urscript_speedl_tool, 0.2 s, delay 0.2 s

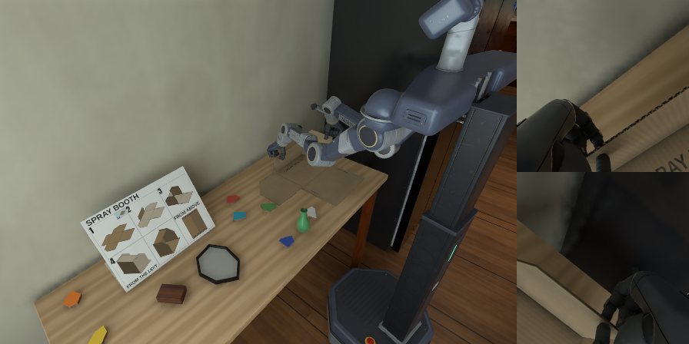R 312 793 1327, -22 97 -12, 60 23 77, 0, tips 18 39 103, 20 54 104, 6 45 65, -10 42 59, -21 41 54. L 52 879 1297, 8 99 -6, 71 -10 -70, 0, tips 18 -36 104, 20 -51 105, 6 -46 60, -10 -43 56, -22 -42 51. Base. Camera 946, -4 59 81, 100 7 0

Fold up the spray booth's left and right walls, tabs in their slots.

speedl(in_tool([0.000, 0.000, 0.000, 0.00, 0.00, 0.00]), a=5) # right
rq_move(255) # right
set_thumb([0.000, 0.000, 0.000]) # right
set_index([0.000, -0.005, -0.007]) # right
set_middle([0.000, 0.000, 0.000]) # right
set_ring([-0.004, -0.001, -0.007]) # right
set_little([0.000, 0.000, 0.000]) # right
speedl(in_tool([0.000, 0.000, 0.000, 0.00, 0.00, 0.00]), a=5) # left
rq_move(255) # left
set_thumb([0.000, 0.000, 0.000]) # left
set_index([0.000, 0.000, 0.000]) # left
set_middle([0.000, 0.000, 0.000]) # left
set_ring([0.000, 0.000, 0.000]) # left
set_little([0.000, 0.000, 0.000]) # left
set_base([0.000, 0.000, 0.00])
